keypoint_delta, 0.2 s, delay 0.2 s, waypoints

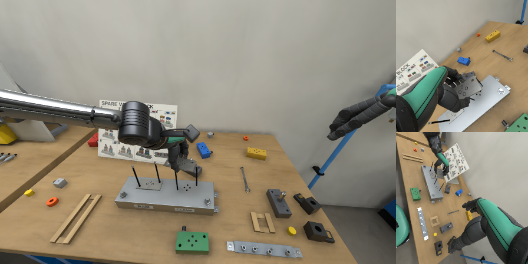R 298 147 170, 0 100 0, -60 0 80, 96, tips 15 -12 123, 21 106 124, 4 106 125, -13 107 122, -28 104 102. L -53 325 308, 10 99 -5, -26 -2 -96, 41, tips 15 -22 124, 21 -78 125, 4 -78 125, -12 -78 122, -27 -76 110. Base. Camera 539, 1 56 83, 100 -1 0

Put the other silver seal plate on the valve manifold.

R500499499500501501500501501t500500500i500500500r500500500 L517519519515500522489498495t501475493i499514498m501507498r500504499l500499500 B500500500
